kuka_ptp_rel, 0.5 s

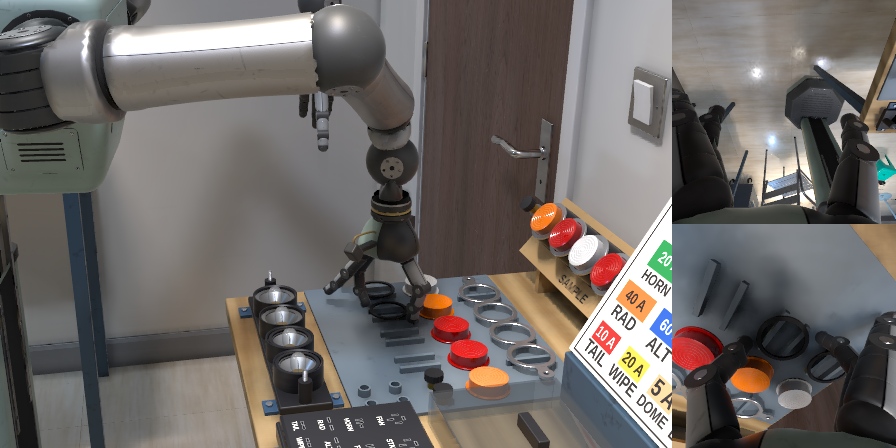R joints 99 13 -119 93 -62 7 33, 520 -51 19, 0 0 -100, -72 69 0, 70, tips 0 -45 145, 23 98 133, 0 43 147, -23 103 129. L joints 136 55 -133 121 -75 19 -121, 447 319 194, 0 0 -100, 0 -100 0, 126, tips 0 76 145, 23 -100 131, 0 -74 147, -23 -100 131. Torso joints 758. Base. Camera 305 -1280 646, 10 92 -37, 99 -11 1

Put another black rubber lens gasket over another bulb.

R: GRIP(41.2)
R: SET_thumb({thumb_x 0.0, thumb_y 8.8, thumb_z 0.0})
R: SET_middle({middle_x 0.0, middle_y -10.4, middle_z 0.0})
